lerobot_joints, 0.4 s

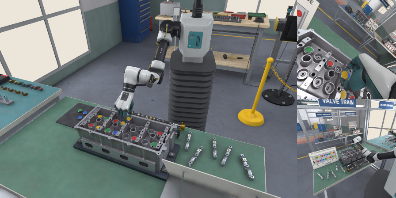R joints 45 9 79 0 -86 10, 635 -322 199, 0 0 -100, 97 -25 0, 12, tips 15 28 124, 16 65 125, 6 45 63, -10 43 56, -22 42 51. Torso joints 365. Base. Camera 1386 -73 853, -81 -15 -57, -17 99 -3
{"j1.pos": 45.0, "j2.pos": 8.8, "j3.pos": 78.9, "j4.pos": -0.3, "j5.pos": -86.1, "j6.pos": 10.4, "grip.pos": 12, "thumb_x.pos": 14.9, "thumb_y.pos": 27.8, "thumb_z.pos": 124.2, "index_x.pos": 15.6, "index_y.pos": 64.8, "index_z.pos": 125.3, "middle_x.pos": 6.3, "middle_y.pos": 44.8, "middle_z.pos": 62.8, "ring_x.pos": -9.8, "ring_y.pos": 43.1, "ring_z.pos": 55.7, "little_x.pos": -21.8, "little_y.pos": 41.6, "little_z.pos": 50.5, "t1.pos": 365.3, "forward.pos": 0.0, "left.pos": 0.0, "turn_left.pos": 0.0}

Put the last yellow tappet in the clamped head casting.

{"j1.pos": 53.4, "j2.pos": -0.5, "j3.pos": 61.4, "j4.pos": -5.8, "j5.pos": -76.6, "j6.pos": 8.3, "grip.pos": 0, "thumb_x.pos": 16.4, "thumb_y.pos": 47.5, "thumb_z.pos": 118.2, "index_x.pos": 18.1, "index_y.pos": 45.8, "index_z.pos": 119.1, "middle_x.pos": 6.3, "middle_y.pos": 44.8, "middle_z.pos": 62.7, "ring_x.pos": -10.1, "ring_y.pos": 42.4, "ring_z.pos": 55.9, "little_x.pos": -21.2, "little_y.pos": 41.1, "little_z.pos": 50.8, "t1.pos": 365.3, "forward.pos": 0.0, "left.pos": 0.2, "turn_left.pos": 0.0}
